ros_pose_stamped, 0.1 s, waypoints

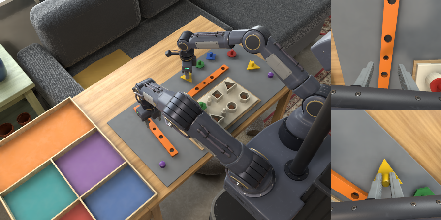R 639 -51 35, 0 0 -100, 73 -68 0, 15. L 517 267 81, 0 0 -100, -11 -99 1, 50. Base. Camera -159 672 1233, 48 -34 -81, -65 -75 -7
right_pose: {position: {x: 0.6394, y: -0.0507, z: 0.0355}, orientation: {x: 0.916, y: 0.400, z: -0.002, w: 0.001}}
right_gripper: {position: 0.0149}
left_pose: {position: {x: 0.5169, y: 0.2673, z: 0.0813}, orientation: {x: 0.999, y: -0.054, z: -0.002, w: 0.003}}
left_gripper: {position: 0.0499}
base: {forward: 0.0000, left: 0.0000, turn_left: 0.000}

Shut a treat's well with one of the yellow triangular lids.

right_pose: {position: {x: 0.6399, y: -0.0508, z: 0.0645}, orientation: {x: 0.916, y: 0.400, z: 0.000, w: 0.000}}
right_gripper: {position: 0.0100}
left_pose: {position: {x: 0.5167, y: 0.2672, z: 0.0814}, orientation: {x: 0.999, y: -0.054, z: -0.001, w: 0.002}}
base: {forward: 0.0003, left: -0.0005, turn_left: 0.000}
